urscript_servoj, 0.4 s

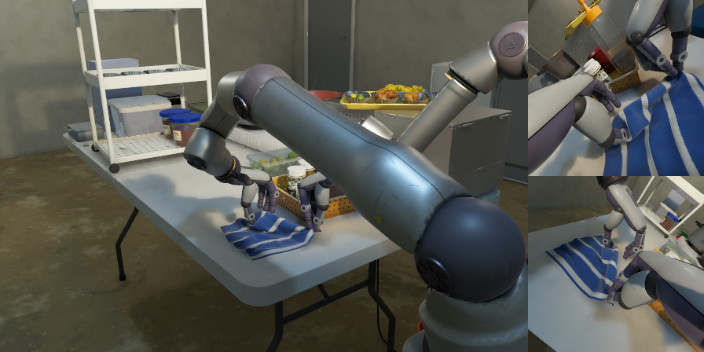R joints -32 65 93 -116 12 111, 548 210 38, -4 8 -100, 86 52 1, 0, tips 17 42 138, 23 55 138, 6 53 139, -12 53 134. L joints 17 56 56 34 52 -94, 646 311 35, 11 -14 -98, -57 80 -18, 45, tips 17 -21 137, 25 -82 138, 6 -82 138, -15 -82 134. Camera -368 519 481, 93 -20 -32, -22 -98 -3
servoj([-0.5655, 1.1340, 1.6257, -2.0248, 0.2162, 1.9434]) # right
rq_move(255) # right
set_thumb([0.017, 0.042, 0.138]) # right
set_index([0.023, 0.055, 0.138]) # right
set_middle([0.006, 0.053, 0.139]) # right
set_ring([-0.012, 0.053, 0.134]) # right
servoj([0.2993, 0.9853, 0.9796, 0.5874, 0.9092, -1.6395]) # left
rq_move(147) # left
set_thumb([0.017, -0.021, 0.137]) # left
set_index([0.025, -0.082, 0.138]) # left
set_middle([0.006, -0.082, 0.138]) # left
set_ring([-0.015, -0.082, 0.134]) # left

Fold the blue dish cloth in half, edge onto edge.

servoj([-0.5658, 1.1340, 1.6257, -2.0240, 0.2165, 1.9431]) # right
set_thumb([0.019, 0.063, 0.131]) # right
set_index([0.022, 0.042, 0.133]) # right
set_middle([0.005, 0.046, 0.135]) # right
set_ring([-0.012, 0.054, 0.134]) # right
servoj([0.2681, 0.9439, 1.0291, 0.5104, 0.8508, -1.5226]) # left
rq_move(148) # left
set_thumb([0.017, -0.021, 0.136]) # left
set_middle([0.005, -0.082, 0.138]) # left
